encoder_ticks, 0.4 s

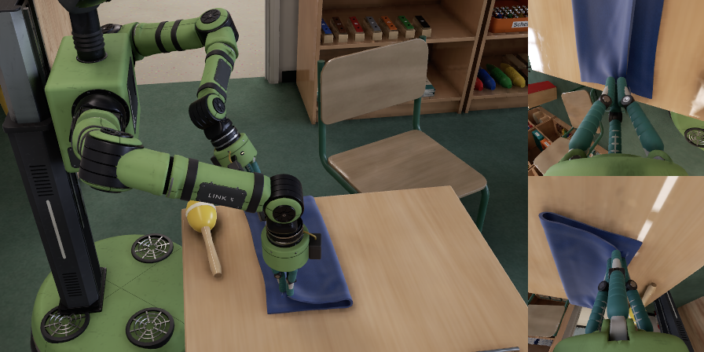R joints -18 116 -1 85 122 -70 36, 418 -521 51, 7 7 -100, -67 -73 -9, 5. L joints 106 -16 -101 92 -112 66 54, 411 -242 51, 49 -33 -81, -82 -49 -30, 5. Torso joints 472. Camera 278 -1255 874, 10 79 -60, 99 -13 0
1849,3366,2032,3014,3436,1249,2453,5,3259,1862,897,3098,774,2799,2662,5,472

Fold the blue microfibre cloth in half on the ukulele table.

1944,3331,1923,3084,3392,1283,2472,0,3241,1837,872,3138,733,2810,2735,2,472
